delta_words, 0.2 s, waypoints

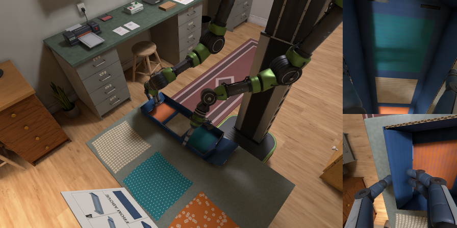R -176 906 867, -9 99 8, 72 11 -69, 28, tips 0 -23 146, 12 22 146, -12 22 146. L 75 920 626, -2 100 -1, -69 -2 -73, 126, tips 0 103 127, 12 -104 127, -12 -104 127. Base. Camera 950, -5 77 64, 100 7 0

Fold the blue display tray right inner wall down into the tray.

R down 3 tipaway 0 close 1t500501500i500500500m500500500 L right 2 down 6 tipaway 0t500495504i500502502m500505504
